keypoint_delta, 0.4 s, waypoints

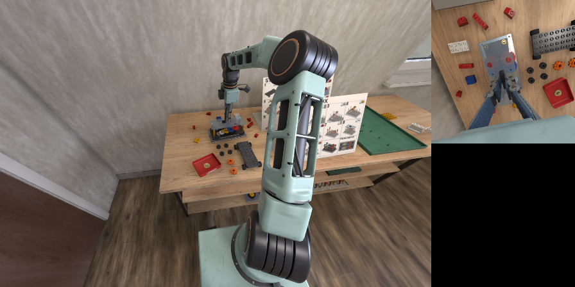R 64 487 624, 0 100 0, 25 0 -97, 11. Base. Head -8 48. Camera 604, 0 74 67, 100 0 0

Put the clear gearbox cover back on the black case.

R500503499502499489497499511 E501499
